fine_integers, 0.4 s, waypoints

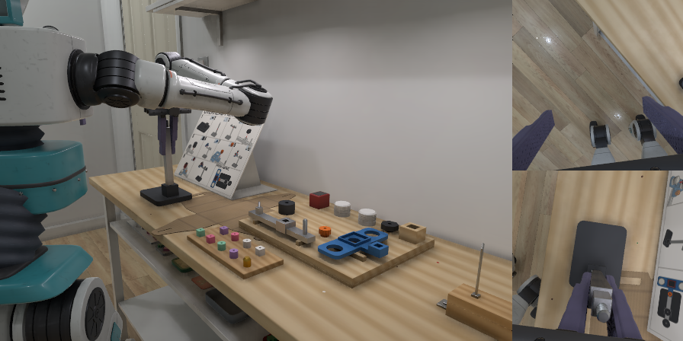R 407 -261 164, 18 11 -98, 55 -83 1, 20. L 508 92 247, 0 0 -100, 0 -100 0, 128. Base. Camera -729 -469 359, 97 -5 -23, -6 -100 -1
40653,-26060,16392,-29390,-8843,-3203,1956,50820,9214,24655,-31416,-9,6,12800,0,0,0

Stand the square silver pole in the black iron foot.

40603,-26210,15334,-29380,-8832,-3184,0,50807,9217,24658,-31416,-7,4,12800,-1,0,-2
